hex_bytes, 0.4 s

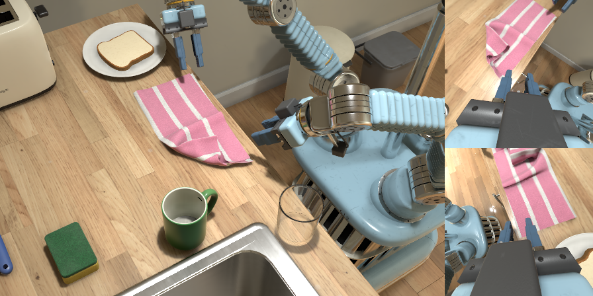R -45 850 940, 20 75 -63, -95 0 -30, 28. L 110 837 725, -56 73 38, 55 0 83, 30. Camera 1813, 2 77 63, 100 -3 0

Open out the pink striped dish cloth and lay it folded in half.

7C382986B883792760B2B8A67499A45A67D3A8CAE2
